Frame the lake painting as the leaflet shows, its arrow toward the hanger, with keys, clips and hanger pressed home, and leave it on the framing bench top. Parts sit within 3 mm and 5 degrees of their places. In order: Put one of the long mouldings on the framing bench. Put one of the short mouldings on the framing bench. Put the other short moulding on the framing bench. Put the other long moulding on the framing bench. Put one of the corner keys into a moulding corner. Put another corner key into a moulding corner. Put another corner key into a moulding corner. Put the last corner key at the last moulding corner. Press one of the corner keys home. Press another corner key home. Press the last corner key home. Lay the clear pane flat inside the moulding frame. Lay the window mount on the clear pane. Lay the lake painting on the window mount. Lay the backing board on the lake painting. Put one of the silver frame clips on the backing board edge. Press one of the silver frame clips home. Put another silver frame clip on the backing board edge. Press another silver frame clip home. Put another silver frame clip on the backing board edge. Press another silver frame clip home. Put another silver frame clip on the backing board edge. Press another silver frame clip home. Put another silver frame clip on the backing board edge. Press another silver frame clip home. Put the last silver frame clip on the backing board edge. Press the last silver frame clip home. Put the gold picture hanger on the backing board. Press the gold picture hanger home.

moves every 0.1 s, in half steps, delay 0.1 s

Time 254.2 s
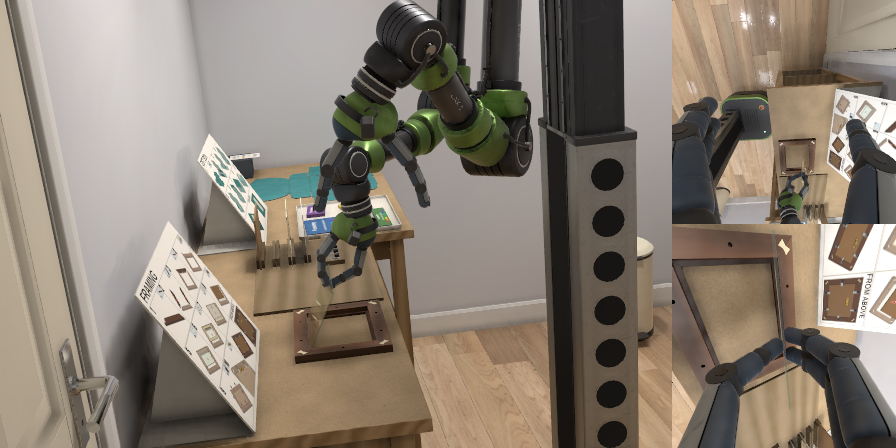C516 R481646654450586496414449494000t500491645i512508646m488507647e553576717 L504578544498600499400498507126t500575645i512426647m488426647e559575602

R524522504499502491500t500496500i500504500m500504500
R523526503501500487500t500487500i500512500m500513500
R521526502500500485500t500480500i500520500m500520500
R519526502501500483500t500480500i500520500m500520500
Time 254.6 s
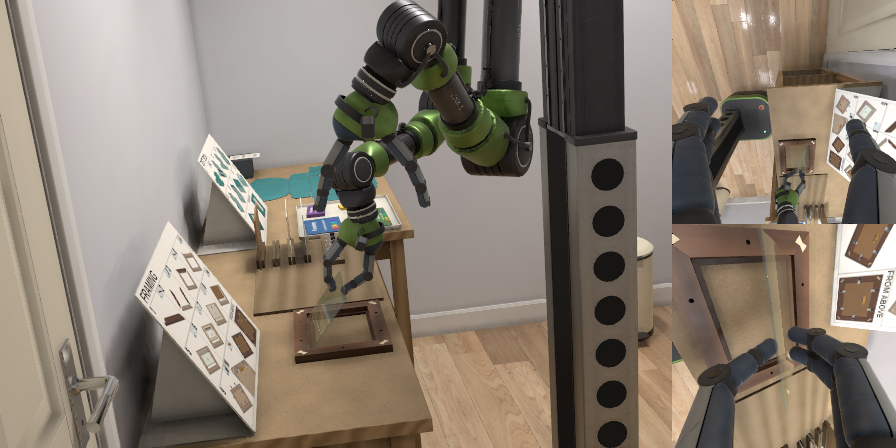C516 R485650654454589497411454495016t500482645i512515646m488515646e553576718 L504578544498600499400498507126t500575645i512426647m488426647e559575602

R519526502501500483500m500514500
R516528503501500483500t500494500i500507500
R516530503501500483500
R513530501501500483500
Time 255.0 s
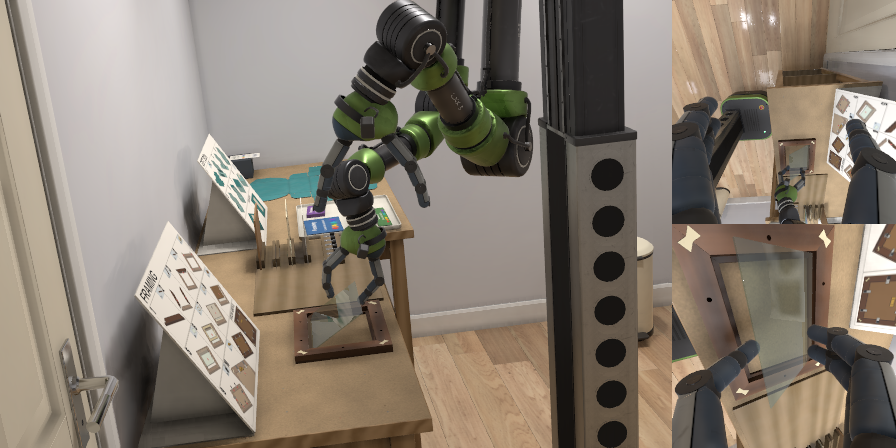C516 R488654654463593497407463495049t500466645i512532646m488532647e551576716 L504578544498600499400498507126t500575645i512426647m488426647e559575602

R513530501501500483500
R510532502502500486500
R510530502500500485500
R510528502501500487500
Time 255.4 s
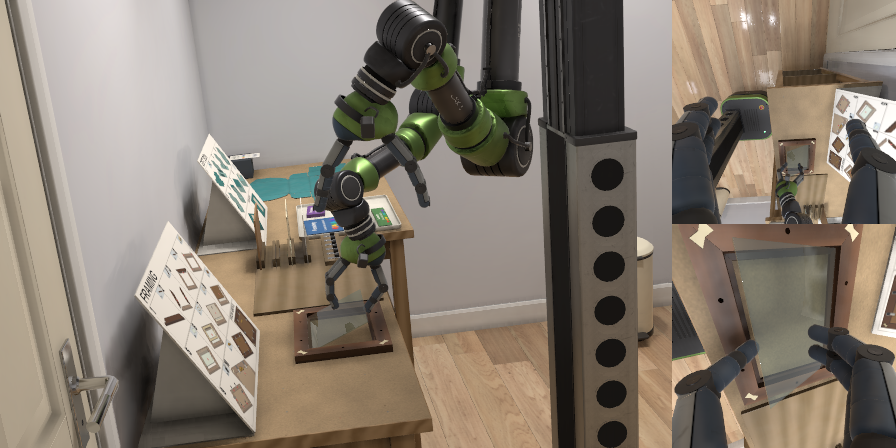C516 R490660654471596498404471494050t500465645i512532646m488533647e548575713 L504578544498600499400498507126t500575645i512426647m488426647e559575602

R507522503501500487500
R506518502500500489500
R504512502
R504508502
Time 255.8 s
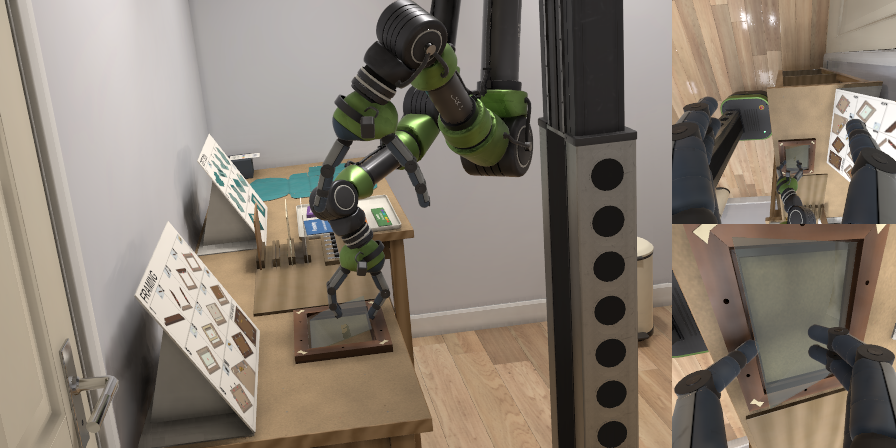C516 R491664654478598498403478494050t500465645i512533646m488533647e545574710 L504578544498600499400498507126t500575645i512426647m488426647e559575602

hold
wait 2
R504498502
R506498502
R509498504
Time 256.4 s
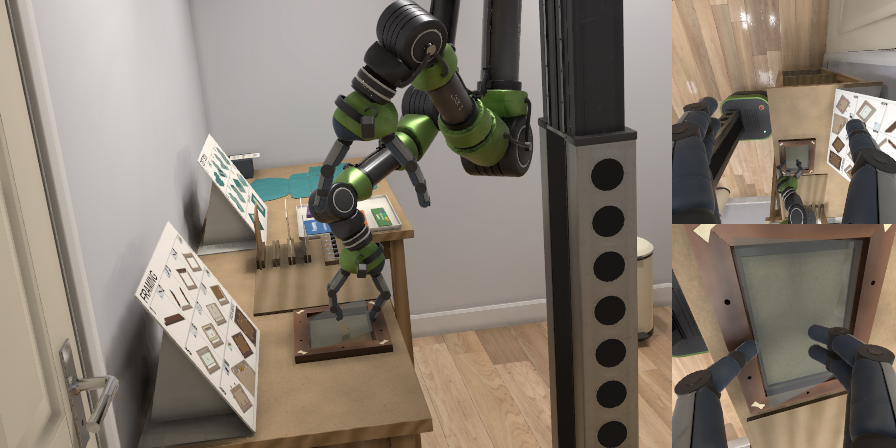C516 R491665654479598498402479494050t500465645i512533646m488533647e544574710 L504578544498600499400498507126t500575645i512426647m488426647e559575602

R510498502
R512498503
R510498502
R510500502
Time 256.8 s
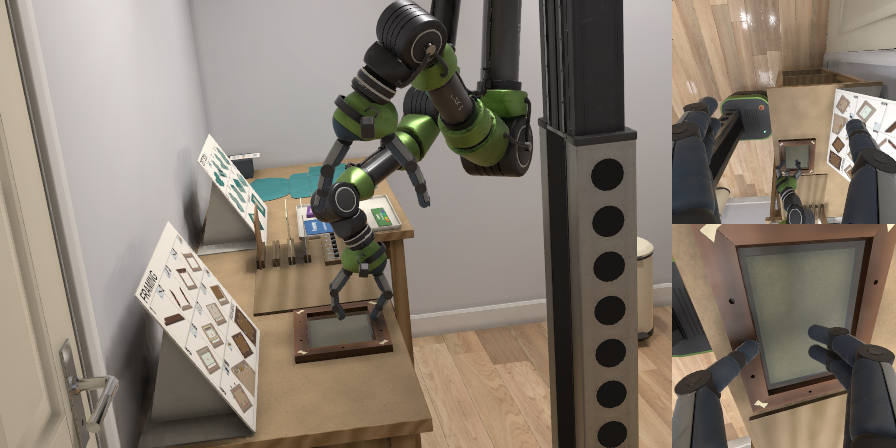C516 R493665654479598498402479495050t500465645i512533646m488533647e545574710 L504578544498600499400498507126t500575645i512426647m488426647e559575602

R509500504
R507500503
hold
hold
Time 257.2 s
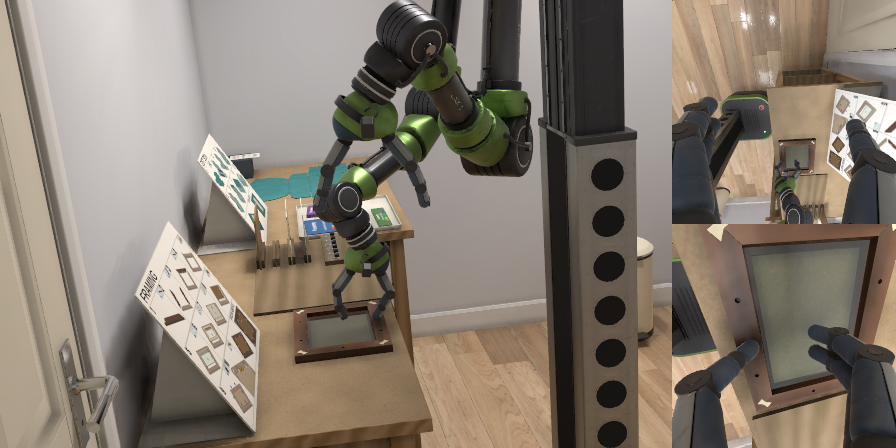C516 R494665654479598498402479495050t500465645i512533646m488533647e546574711 L504578544498600499400498507126t500575645i512426647m488426647e559575602

hold
R501496503 L503494503
R501486503e497486497 L503484503e500486500
R501476503e497476497 L501474503e500476500
R502474501e497472497 L502472501e500472500
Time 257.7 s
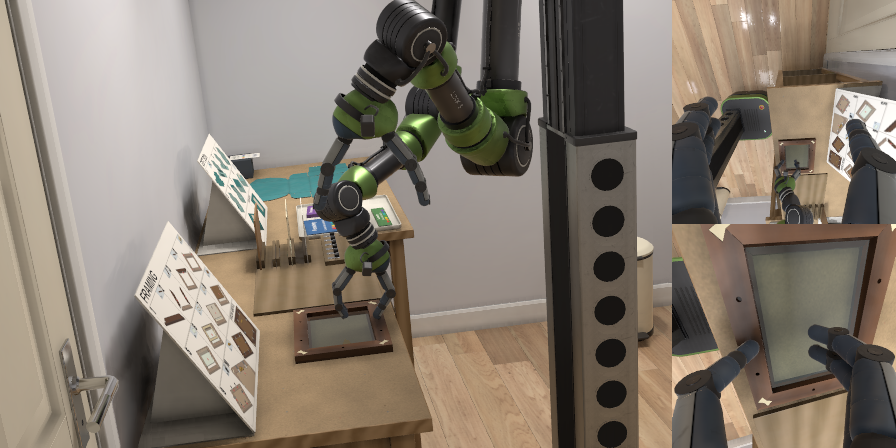C516 R494664654479598498402479494050t500465645i512533646m488533647e546574711 L504576545498600499400498507126t500575645i512426647m488426647e559575601

hold
hold
hold
R491488520499500502500t500501500i500499500m500498500
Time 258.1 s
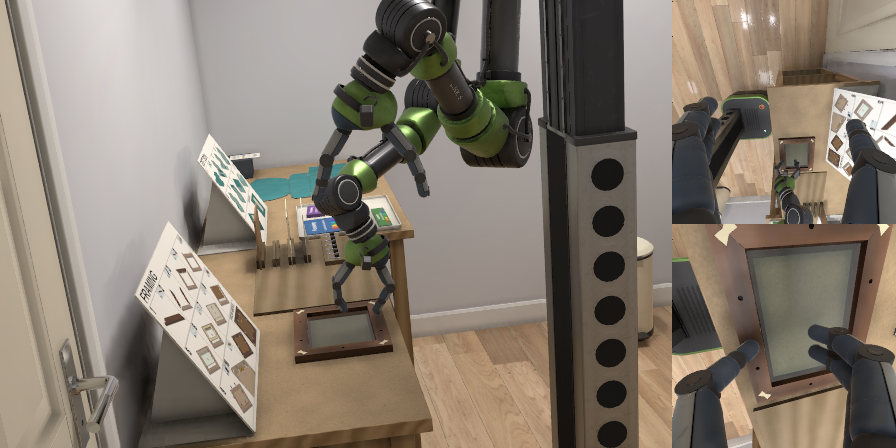C516 R494661654479598498402479494050t500465645i512533646m488533647e546571711 L504574544498600499400498507126t500575645i512426647m488426647e559572602

R480478541499500506500t500510500i500490500m500490500
R466466568499500513500t500512500i500488500m500488500
R458458588500500515500t500512500i500488500m500488500
R454456602500500515500t500503500i500499500m500499500
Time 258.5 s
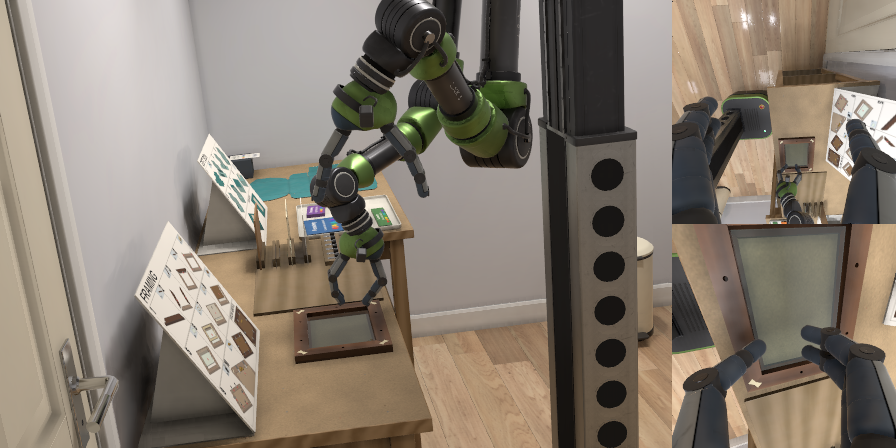C516 R490658661475597498403475494032t500475645i512524646m488524647e548572714 L504574544498600499400498507126t500575645i512426647m488426647e559572601

R454458611501500513500t500505499i500497499m500496499 L503498503
R455462615t500503500i500497500m500496500
R456464618501500507500t500504500i500496500
R456466618499500506500t500503501i500496501m500496501
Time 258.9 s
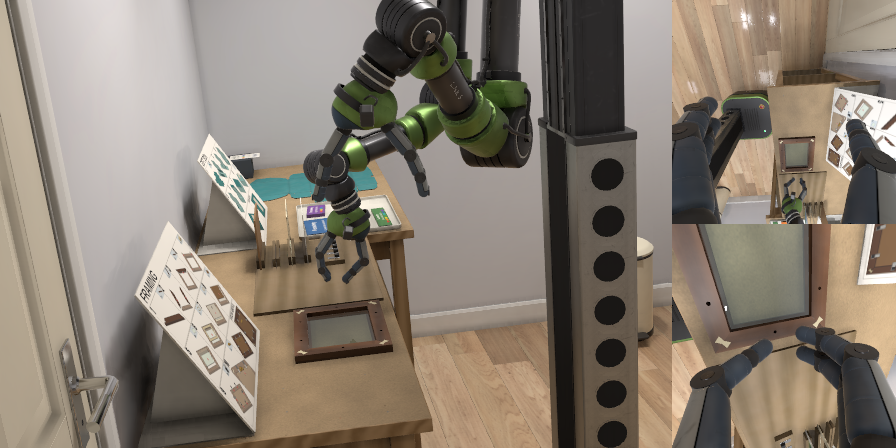C516 R483651679469595497405469494022t500480645i512519646m488519646e555573723 L504574544498600499400498507126t500575645i512426647m488426647e559572601

R457466619t500503499i500498499m500498499
R459468620502500505500t500509497i500493498m500493498
R457466619502500505500t500501500i500499500m500499500
R458468617502500505500m500501501
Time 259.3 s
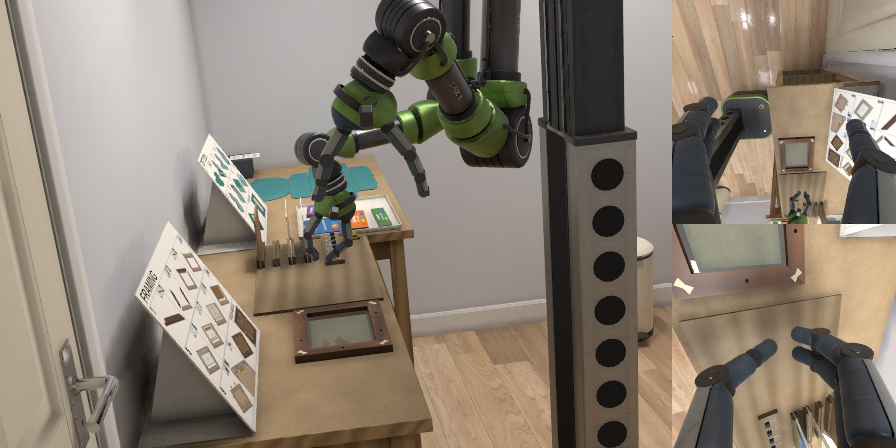C516 R475645698467594496406467494011t500486644i512515645m488514646e558574726 L504574544498600499400498507126t500575645i512426647m488426647e559572601

R458466617502500505500t500496502
R460466618502500505500
R458466617502502505500
R460468618500502504500
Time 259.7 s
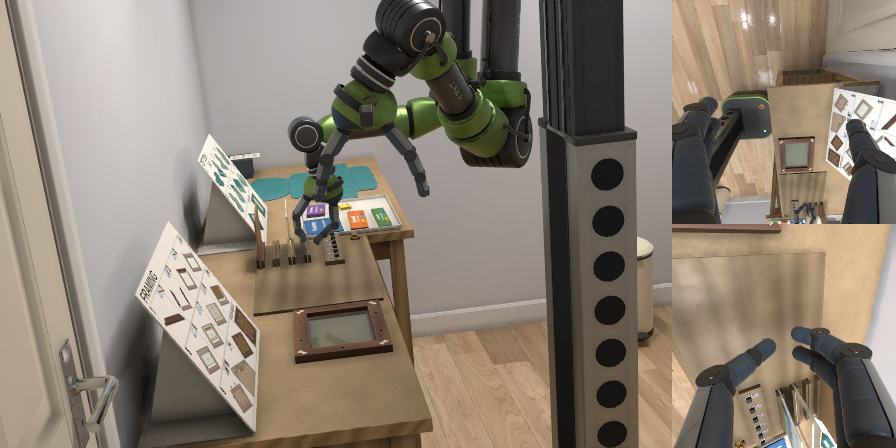C516 R468639719464593496407464494015t500483646i512516646m488516647e558574727 L504574544498600499400498507126t500575645i512426647m488426647e559572601

R459470620
R460476622
R464482624
R464486624503500497500
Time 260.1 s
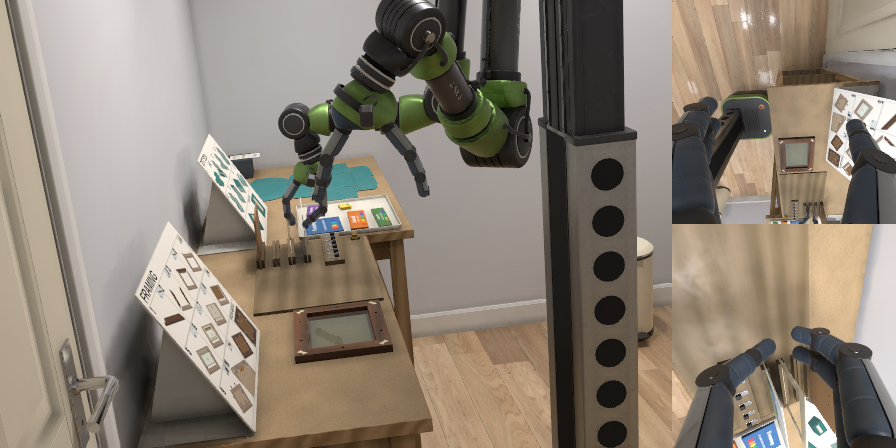C516 R461635739463593496407463495016t500483646i512516646m488516647e552573729 L504574544498600499400498507126t500575645i512426647m488426647e559572601

R468492625502500494500
R468494625503500493500
R470496626502500490500
R471496623503500484500
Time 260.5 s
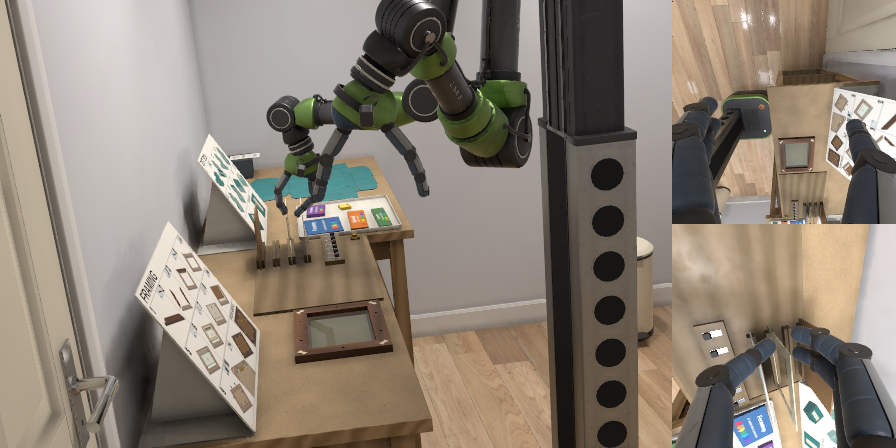C516 R456634759466594497406466494016t500483646i512516646m488516647e541571735 L504574545498600499400498507126t500575645i512426647m488426647e559572601

R475500620502500479500
R480502607502500475500
R485506590503500473500
R488506564503500473500
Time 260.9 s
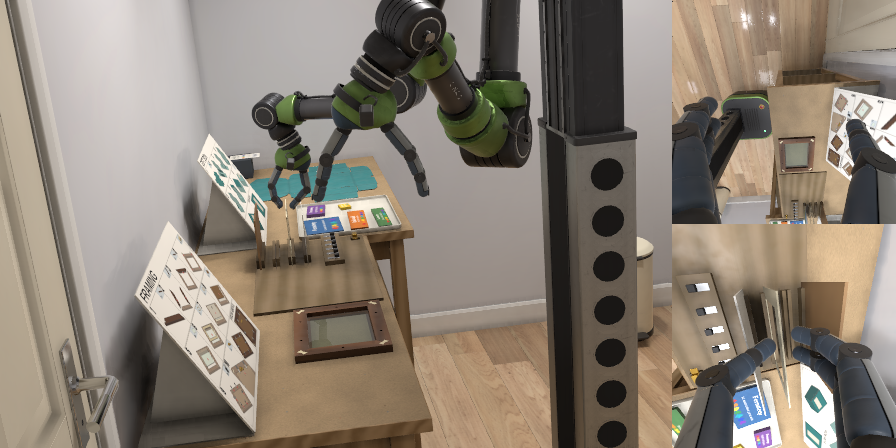C516 R452635776477597497403477494016t500483646i512516646m488516647e530567741 L504574545498600499400498507126t500575645i512426647m488426647e559572601

R491504542504500476500
R496502524503502482500
R498500514503502488500
R501500507501500492500
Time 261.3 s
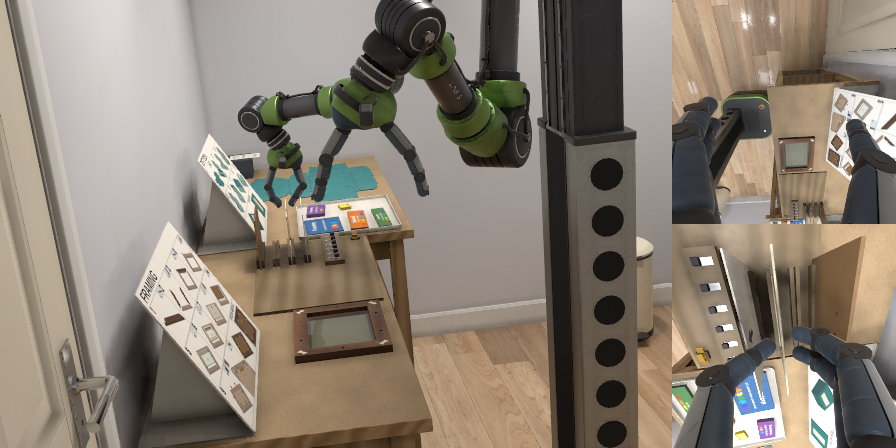C516 R451636783490599498401490494016t500483646i512516646m488516647e518560748 L504574545498600498400498507126t500575645i512426647m488426647e559572602

hold
hold
hold
hold
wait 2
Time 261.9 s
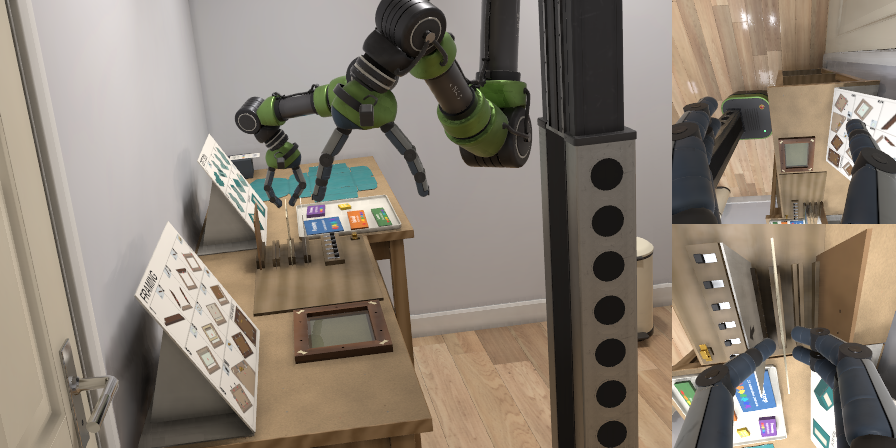C516 R451636784492600499400492494016t500483646i512516646m488516647e515558749 L504574545498600499400498507126t500575645i512426647m488426647e559572602

R501498498
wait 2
R503502499
R503504499501500498500
R503508499502500496500
R501512498501500494500
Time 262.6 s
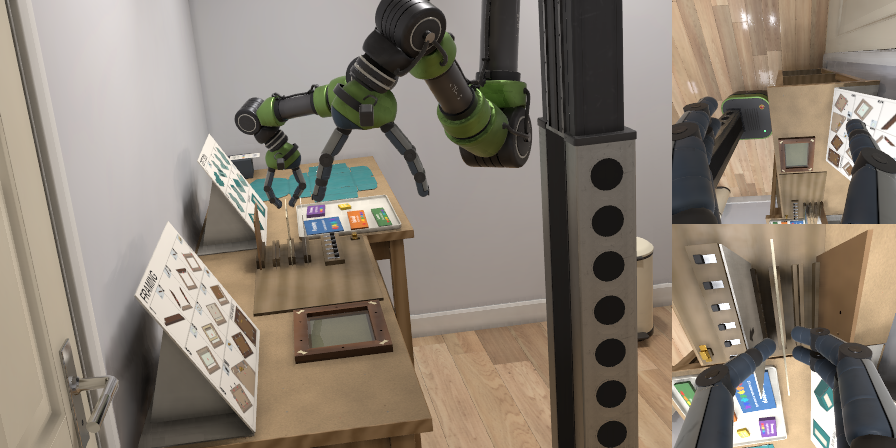C516 R451637784493600499400493494016t500483646i512516646m488516647e514558749 L504574545498600499400498507126t500575645i512426647m488426647e559572602

R501514498501500492500
R501514498499500491500
R501512498501500492500
R501510498501500494500
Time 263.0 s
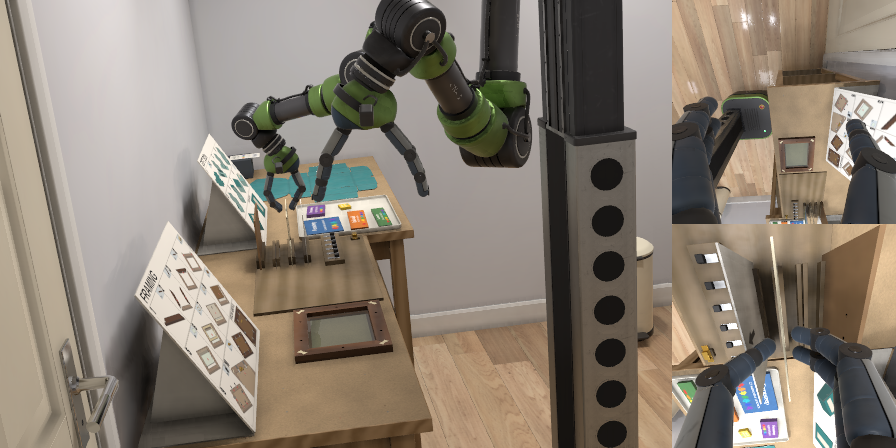C516 R451639783498600499400498494016t500483646i512516646m488516647e510555750 L504574545498600499400498507126t500575645i512426647m488426647e559572602

R503508499
R503506499
R503504499501500498500
hold
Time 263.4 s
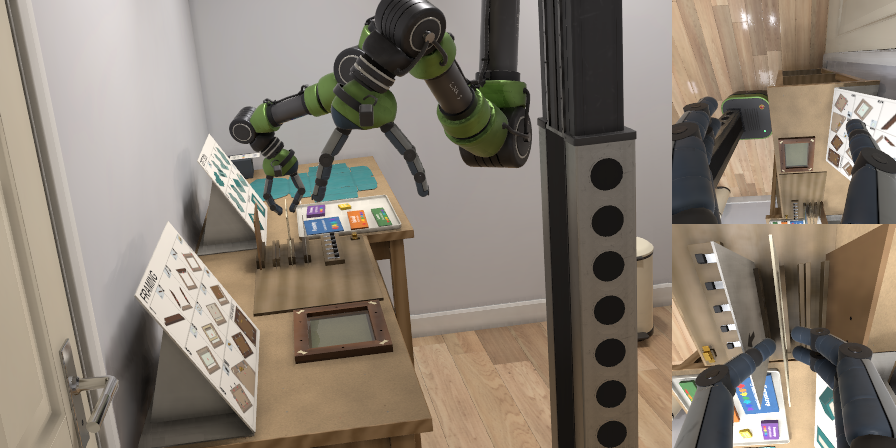C516 R451641783500600500400500494016t500483646i512516646m488516647e508553751 L504574545498600499400498507126t500575645i512426647m488426647e559572602

hold
hold
hold
Rt500505500i500496500m500495500
hold
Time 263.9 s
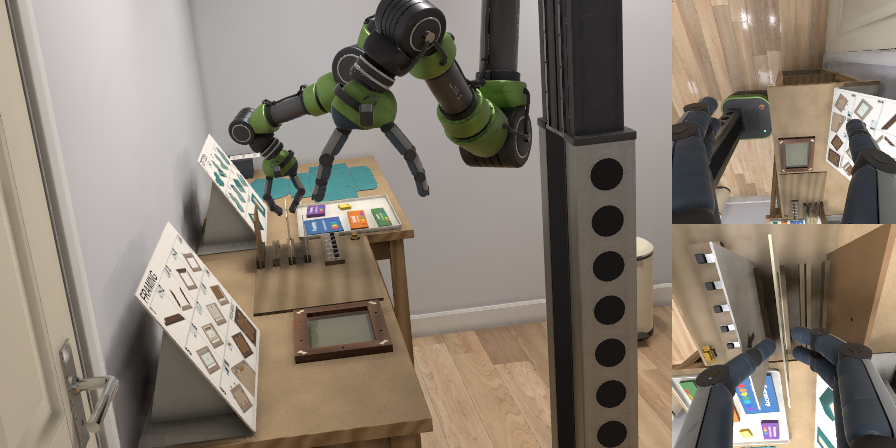C516 R451641783501600500400501494016t500483646i512516646m488516647e508552751 L504574545498600499400498507126t500575645i512426647m488426647e559572602

Rt500505500i500495500m500494500
Rt500506500i500495500m500494500
Rt500505500i500495500m500494500
Rt500506500i500495500m500494500
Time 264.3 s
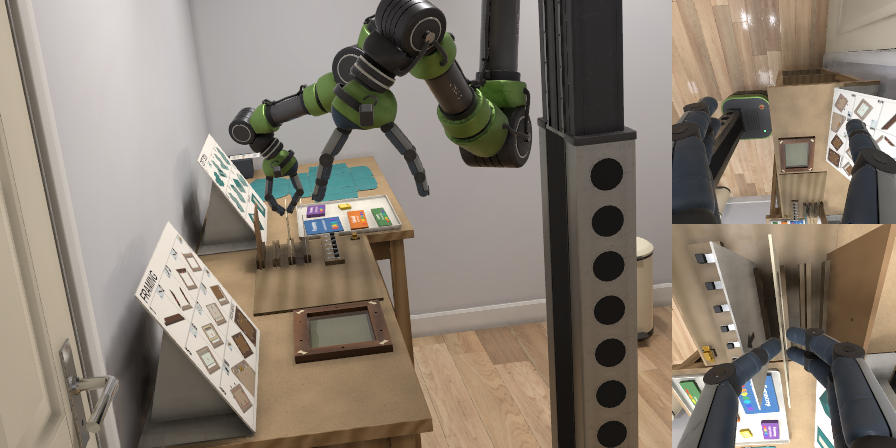C516 R451641783500600500400500494002t500490646i512510647m488509647e508552751 L504574545498600499400498507126t500575645i512426647m488426647e559572602

Rt500501500i500495500m500499500
Rt500503498i500499499m500497498
Rt500507496i500496498m500494497
Rt500511495i500494497m500491496
Rt500511495i500493497m500491496
hold
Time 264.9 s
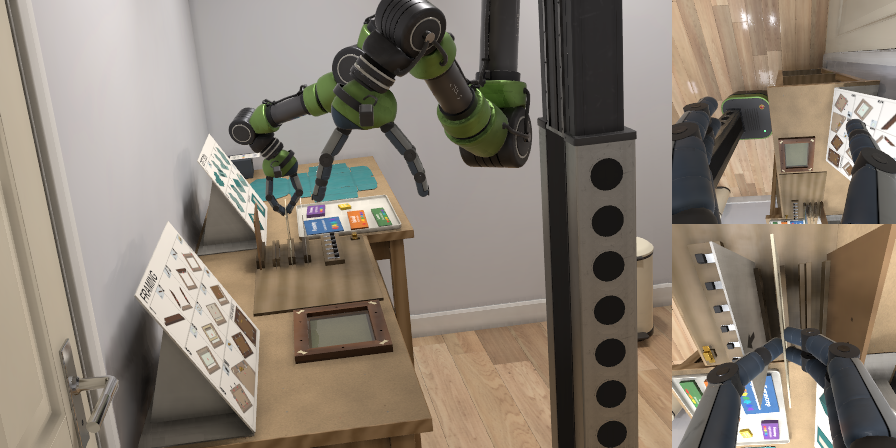C516 R451641783500600500400500494000t500493645i512507646m488507647e508553751 L504574545498600499400498507126t500575645i512426647m488426647e559572602

Rm500490496
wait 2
R504490500498502506500
R504480500498502510500
R505472498498502514500
R507470499499500517500
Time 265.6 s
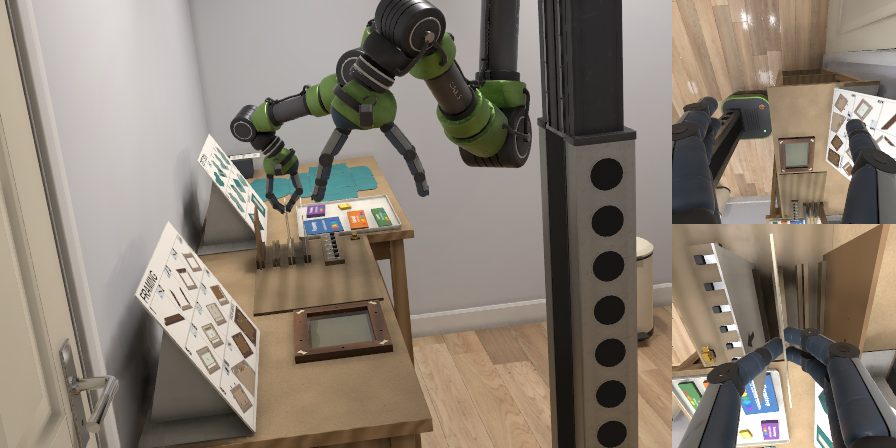C516 R451639783497600499400497494000t500493645i512507646m488507647e510554750 L504574545498600499400498507126t500575645i512426647m488426647e559572602

R507470499499500517500
R505470498499500517500
R504478491498500514500
R506486481498500514500
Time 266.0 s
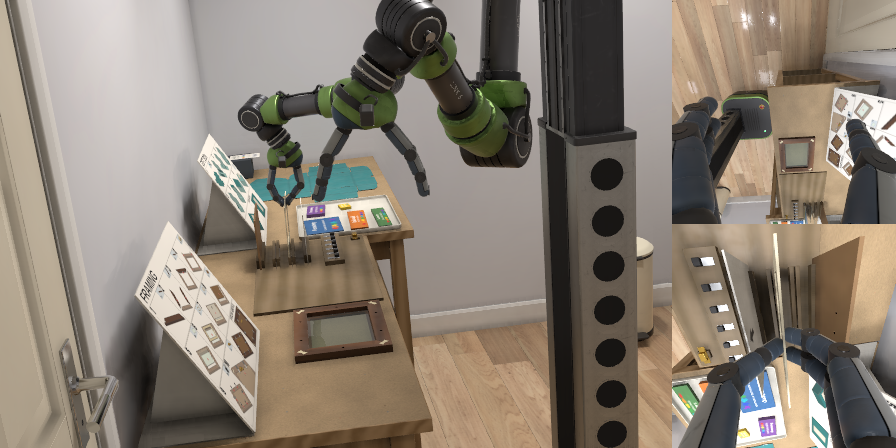C516 R451634783487599499401487494000t500493645i512507646m488507647e519561747 L504574545498600499400498507126t500575645i512426647m488426647e559572602

R509494469497500516500
R513496460498500519500
R513498449499500523500
R515498439499500523500
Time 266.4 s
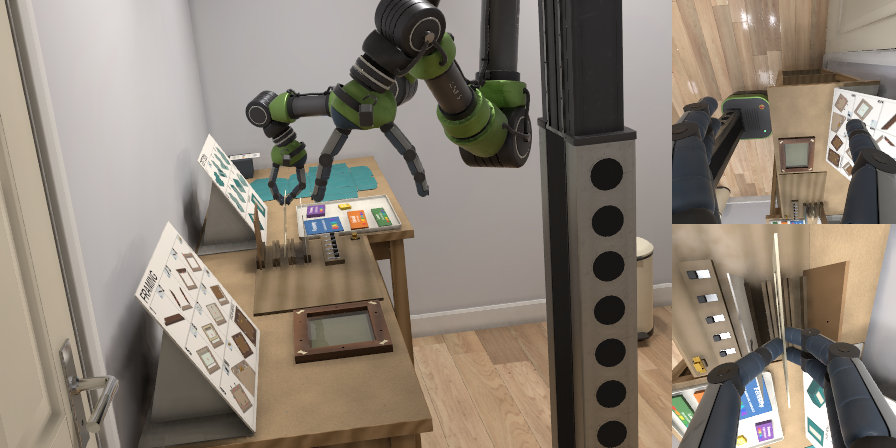C516 R452633778479598498402478495000t500493645i512507646m488507647e525564744 L504574545498600498400498507126t500575645i512426647m488426647e559572602

R518498423499500523500
R519496410498500521500
R520498398498500519500
R519498391497500516500
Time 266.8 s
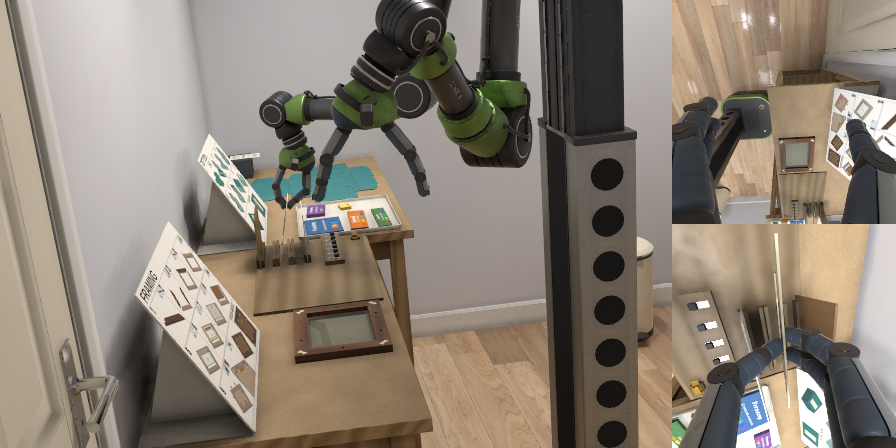C516 R454633765466594498406466495000t500493645i512507646m488507647e537570737 L504574545498600498400498507126t500575645i512426647m488426647e559572602

R520500389498500514500
R519500386497500512500
R518500388
R518500388499500508500
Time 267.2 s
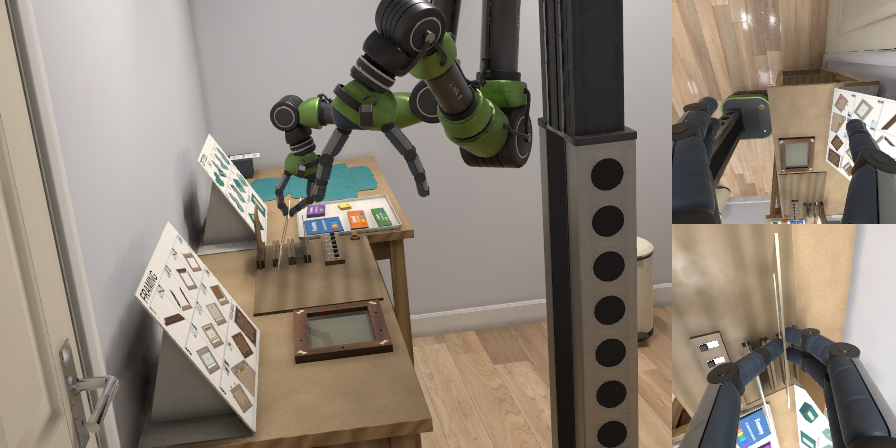C516 R457633747459591497409459495000t500493645i512507646m488507647e548572731 L504574545498600499400498507126t500575645i512426647m488426647e559572601

R520500389
R526502389498500506500
R532504390498498506500
R538504392
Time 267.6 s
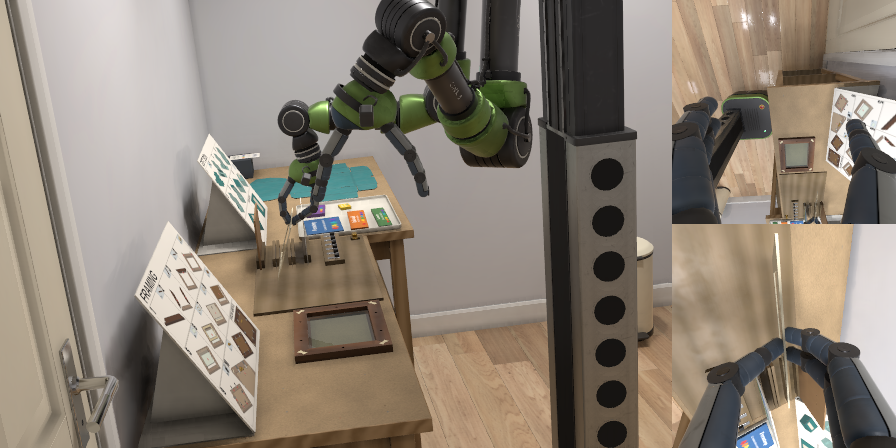C516 R459633728456590498410456495000t500493645i512507646m488506647e554573728 L504574544498600499400498507126t500575645i512426647m488426647e559572601

R540506393498498504500
R540504393498500504500
R542504392498500504500
R542502392498500504500
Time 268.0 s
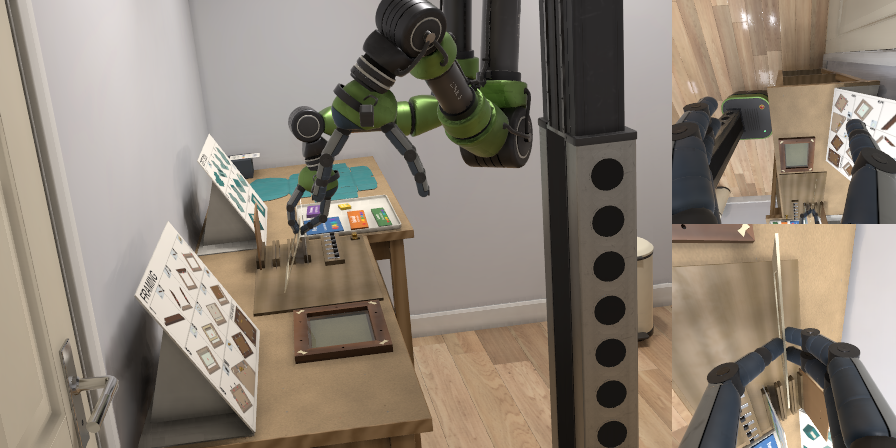C516 R466634708454589498411454495000t500493645i512507646m488506647e561574727 L504574544498600499400498507126t500575645i512426647m488426647e559572601

R540502391498500506500t500509496i500492496
R540502393
R540504393
R538504392497498503500
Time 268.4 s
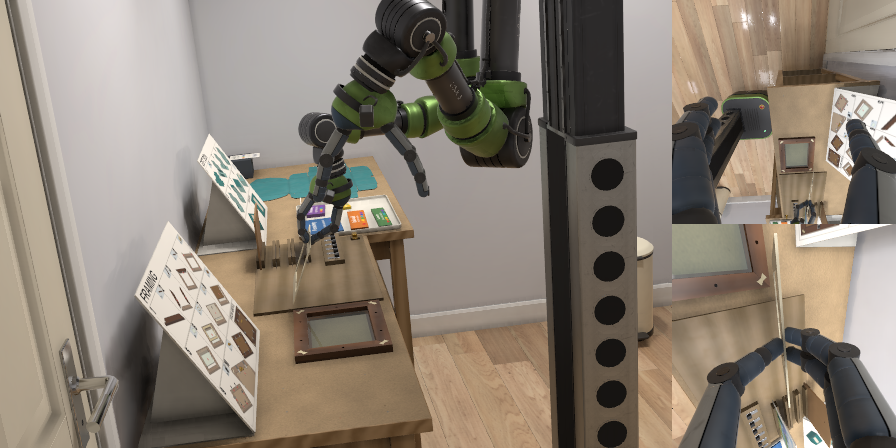C516 R471634692452588498412452495000t500493645i512507646m488506647e562574728 L504574544498600499400498507126t500575645i512426647m488426647e559572601

R538504392
R536504391498498504500
R531506392
R527508392
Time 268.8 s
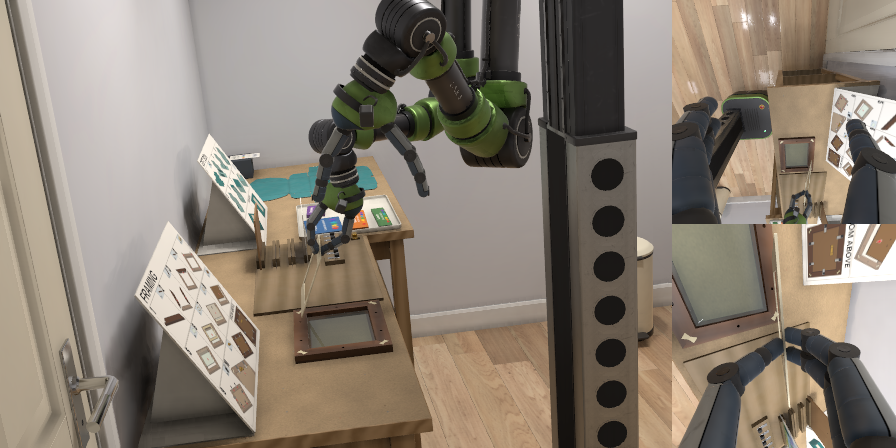C516 R477635674450587497413450495000t500493645i512507646m488506647e560574726 L504574544498600499400498507126t500575645i512426647m488426647e559572601

R521508400
R518508412
R514506432
R512504453
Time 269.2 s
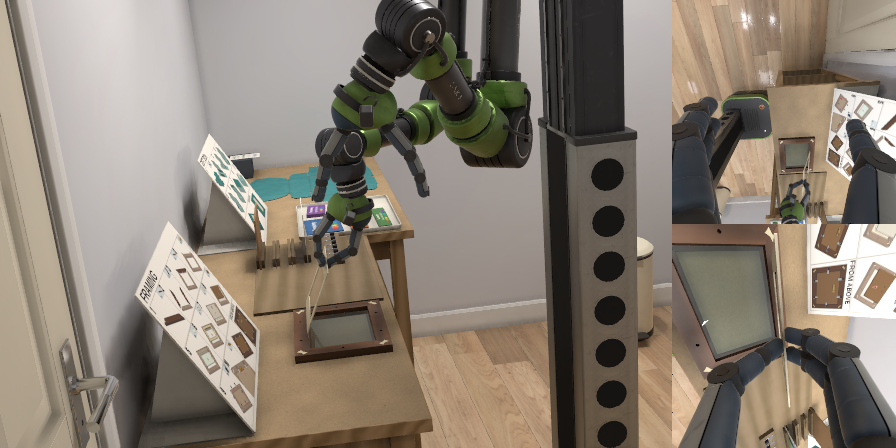C516 R480637657450587497414450495000t500493645i512507646m488506647e554573720 L504574544498600499400498507126t500575645i512426647m488426647e559572601

R507502475
hold
R503500499498500499500
hold
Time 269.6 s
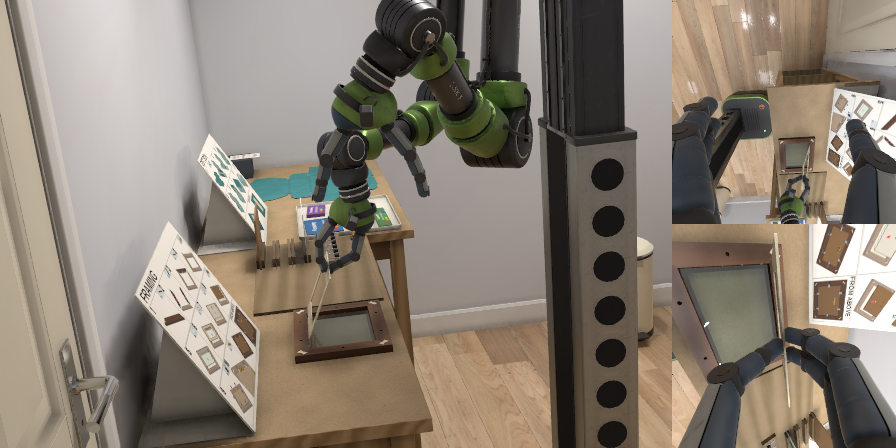C516 R481637652450587497413450495000t500493645i512507646m488506647e552572717 L504574544498600499400498507126t500575645i512426647m488426647e559572602

hold
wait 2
R503498503
R502498505
hold
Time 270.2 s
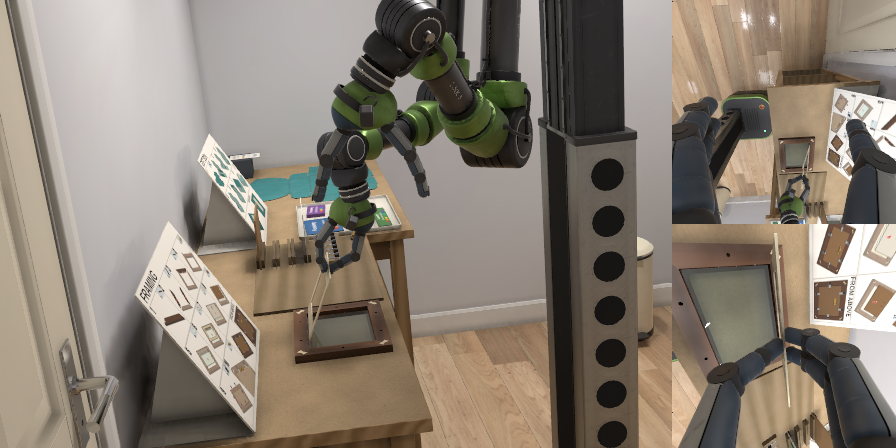C516 R481637652450587496413450495000t500493645i512507646m488506647e552572717 L504574544498600499400498507126t500575645i512426647m488426647e559572601

hold
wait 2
R501502503
R501504503
R501508503502498501500
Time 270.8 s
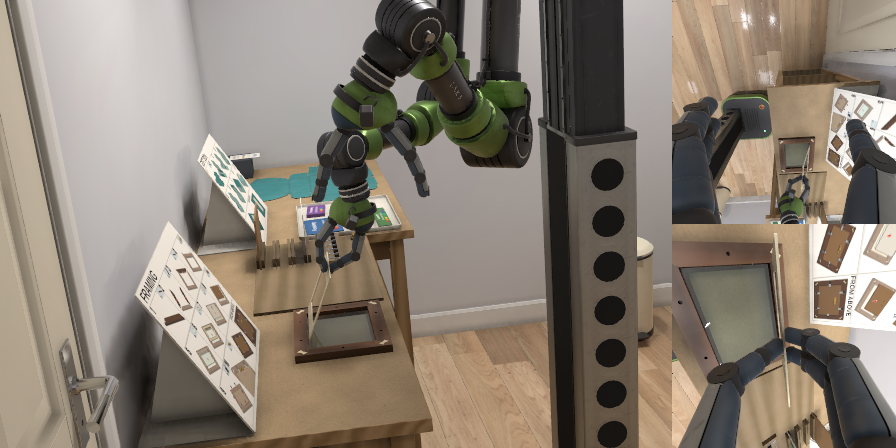C516 R481638653451587496413450495000t500493645i512507646m488506647e552573717 L504574544498600499400498507126t500575645i512426647m488426647e559572601

R501510503
R501512503
R500512504502498501500
R500510504
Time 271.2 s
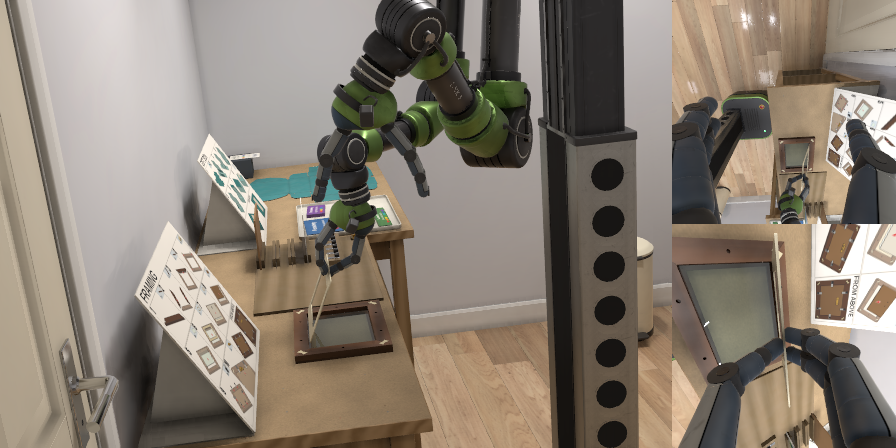C516 R481639653450587497413450494000t500493645i512507646m488506647e552572717 L504574544498600499400498507126t500575645i512426647m488426647e559572601

hold
R503502503500498500500
hold
hold
